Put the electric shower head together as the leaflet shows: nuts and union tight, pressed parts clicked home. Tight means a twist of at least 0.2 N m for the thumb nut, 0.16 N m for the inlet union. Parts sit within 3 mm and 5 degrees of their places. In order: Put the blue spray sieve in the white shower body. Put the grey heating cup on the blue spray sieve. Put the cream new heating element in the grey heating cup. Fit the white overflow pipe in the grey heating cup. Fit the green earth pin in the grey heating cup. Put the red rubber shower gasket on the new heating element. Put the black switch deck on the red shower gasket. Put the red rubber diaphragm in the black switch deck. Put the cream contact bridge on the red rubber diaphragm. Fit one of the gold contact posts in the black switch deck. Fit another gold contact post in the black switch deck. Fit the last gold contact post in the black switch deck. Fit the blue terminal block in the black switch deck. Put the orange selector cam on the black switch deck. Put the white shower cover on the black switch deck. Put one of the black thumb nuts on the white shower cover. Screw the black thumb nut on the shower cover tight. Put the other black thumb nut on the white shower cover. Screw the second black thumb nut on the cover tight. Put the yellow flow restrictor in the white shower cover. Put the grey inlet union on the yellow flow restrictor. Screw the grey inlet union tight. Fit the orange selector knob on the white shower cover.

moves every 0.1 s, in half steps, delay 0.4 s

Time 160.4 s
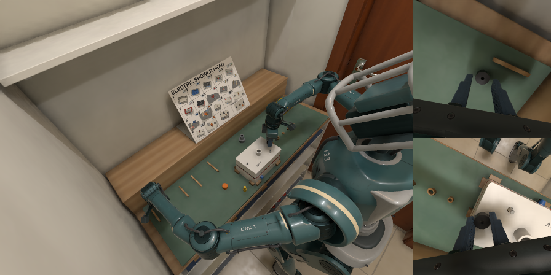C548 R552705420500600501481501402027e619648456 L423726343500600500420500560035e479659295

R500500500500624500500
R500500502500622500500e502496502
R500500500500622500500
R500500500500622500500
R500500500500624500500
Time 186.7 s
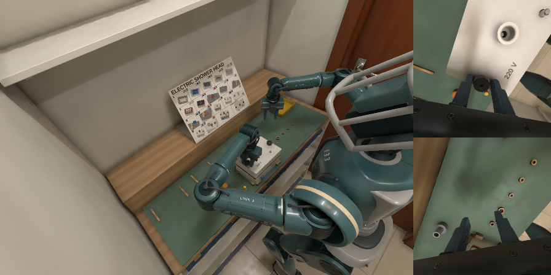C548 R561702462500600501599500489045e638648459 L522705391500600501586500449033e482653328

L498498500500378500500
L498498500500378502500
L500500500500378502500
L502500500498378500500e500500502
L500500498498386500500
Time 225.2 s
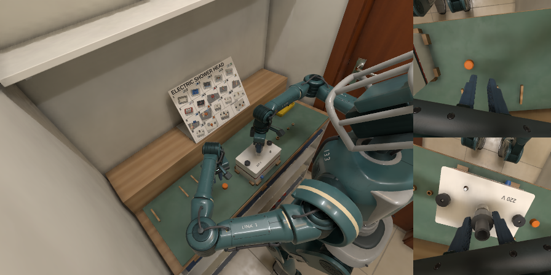C548 R537695405500600501469501405037e600644448 L485703370500600501408500461020e478648295

hold
hold
R500502500500546500500
R500502500500594500500
R500502500500616500500
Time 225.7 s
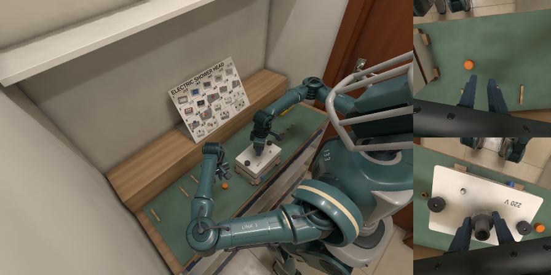C548 R537702405500600500469500405037e600648448 L485703370500600501408500461020e478648295

R500502500500618500500
R498502500500618500500
R498502502500618500500
R500502502500620500500
R500502502500620500500
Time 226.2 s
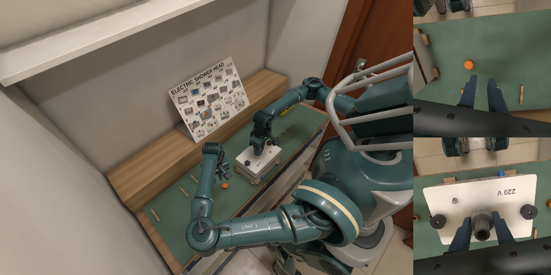C548 R537702405500600500426500432037e600648448 L485703370500600501408500461020e478648295

R500502502500618500500
R500502502500618500500
R500502502500618500500
R500502502500620500500e498492500
R500502502500620500500
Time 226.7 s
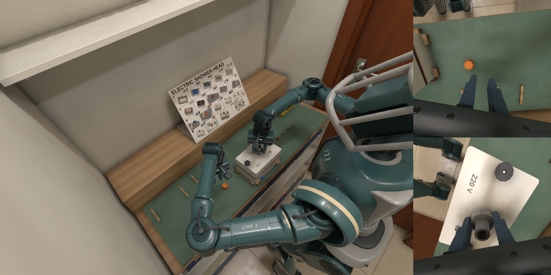C548 R537702405500600500405500530037e600649448 L485703370500600501408500461020e478648295

R500502502500618500500
R500502502500618500500
R500502502500618500500
R500502502500618500500
R500502500500616500500
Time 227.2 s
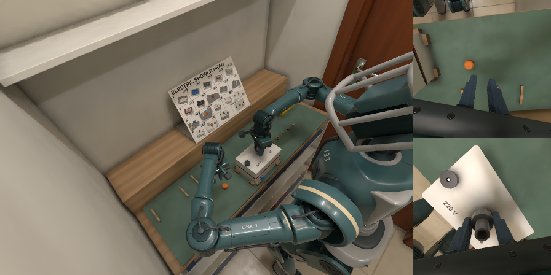C548 R536702405499600500479500598037e600648448 L485703370500600501408500461020e478648295

R500502500500616500500
R500502500500616500500
R500502500500618500500
R500502500500618500500
R500502500500616500500
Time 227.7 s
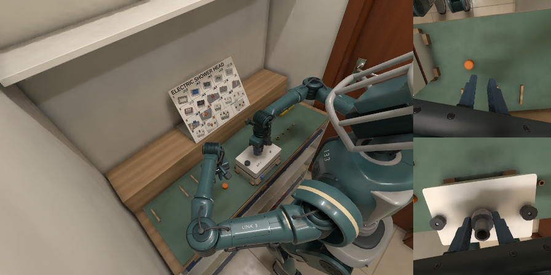C548 R537702405499600501574500567037e600648448 L485703370500600501408500461020e478648295

R500502500500608500500
R500502500500570500500
R500502500500530500500
hold
hold
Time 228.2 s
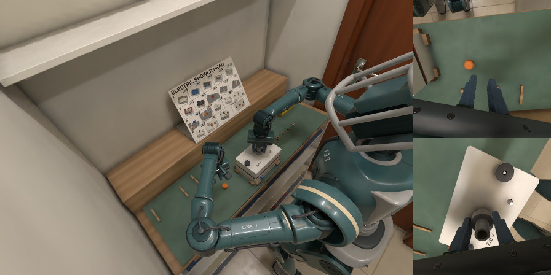C548 R537702406500600501595500469037e600649448 L485703370500600501408500461020e478648295

R500502500500498500514
R500502500500498500506
hold
hold
R498500500500492500500
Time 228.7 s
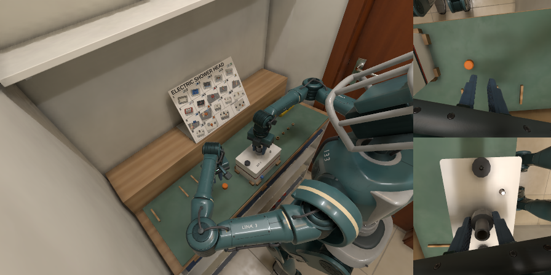C548 R537702405500600501580501441037e600649448 L485703370500600501408500461020e478648295

R498500500500454500500
R498500500500414500500
R498498502500392500500
R498498502500388500500
R498500500500386500500
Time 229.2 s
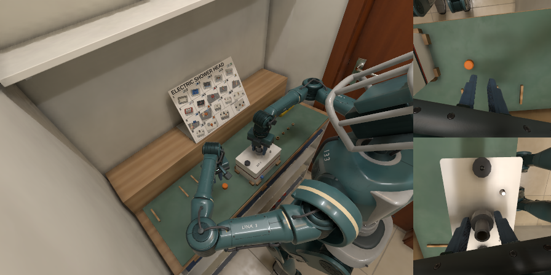C548 R537703406500600501582500443043e600649448 L485703370500600501408500461020e478648295

R500500500500386500500
R500500500500386500500
R500500500500386500500
R498500498500386500500
R498500498500386500500
